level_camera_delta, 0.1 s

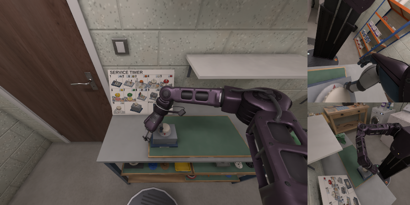R 3 438 242, 1 100 1, -71 1 -71, 62, tips 24 6 105, 20 81 105, 5 81 105, -8 34 55, -18 32 50. Base. Camera 567, 0 70 72, 100 0 0

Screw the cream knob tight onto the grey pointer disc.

R516503527500495501505t486494499i500500500m500500500r500499500l500500499 B500500500
